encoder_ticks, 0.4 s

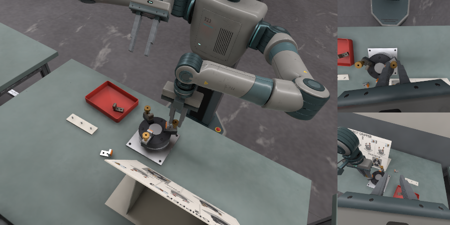R joints 101 39 -59 133 -103 101 73, 555 -129 355, 69 20 -69, 27 -96 -1, 44. L joints 101 25 -91 100 100 -91 86, 587 71 148, 0 0 -100, -18 98 0, 24. Torso joints 653. Base. Camera 1063 237 805, -58 -25 -77, -52 84 12
3202,2493,1374,3558,872,3199,2882,44,3198,2328,1007,3185,3189,1009,3023,24,653,0,0,2048

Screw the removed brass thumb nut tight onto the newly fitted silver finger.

3200,2493,1373,3559,871,3199,2883,44,3170,2328,1044,3184,3169,979,2334,0,654,0,0,2048
